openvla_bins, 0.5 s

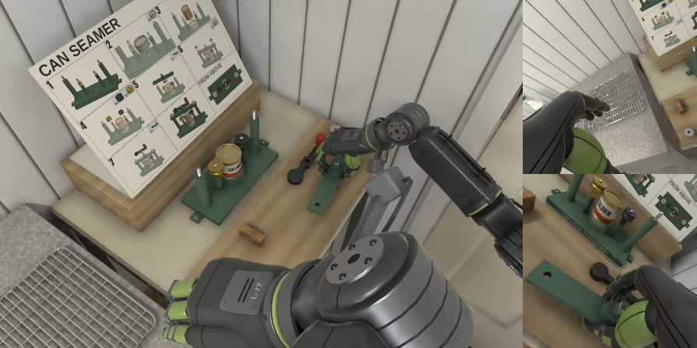R 167 -4 962, 0 60 80, -88 -38 28, 28, tips 15 27 124, 23 70 125, 6 70 125, -10 40 60, -21 40 54. L -17 146 426, 1 60 80, 92 31 -24, 96, tips 15 12 123, 21 -106 124, 4 -106 125, -13 -107 122, -28 -104 102. Base. Camera 825, -1 -60 -80

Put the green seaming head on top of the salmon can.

75 100 98 129 132 133 35 128 128 128 128 128 128 128 128 128 128 129 126 128 129 126 128 128 128 128 128 128 255 128 128 128 128 128 128 128 128 128 128 128 128 128 128 128 128 128 128
